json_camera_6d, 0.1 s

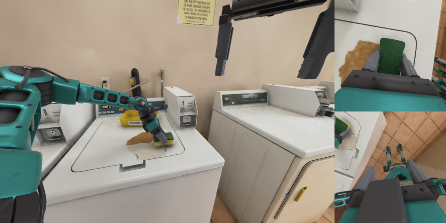R 138 -65 169, 0 93 36, 83 20 -52, 94. L -19 129 551, 49 78 40, 20 35 -92, 55. Camera 1268, 0 -93 -36
{"right": {"position": [0.138, -0.065, 0.169], "rotation": [0.553, -0.301, 0.777, 0.833, 0.200, -0.516], "gripper": 0.094}, "left": {"position": [-0.019, 0.129, 0.551], "rotation": [0.850, -0.527, -0.013, 0.202, 0.347, -0.916], "gripper": 0.055}}

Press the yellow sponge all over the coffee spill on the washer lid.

{"right": {"position": [0.138, -0.065, 0.169], "rotation": [0.553, -0.300, 0.777, 0.833, 0.201, -0.515], "gripper": 0.094}, "left": {"position": [-0.014, 0.133, 0.562], "rotation": [0.848, -0.530, -0.014, 0.204, 0.350, -0.914], "gripper": 0.053}}
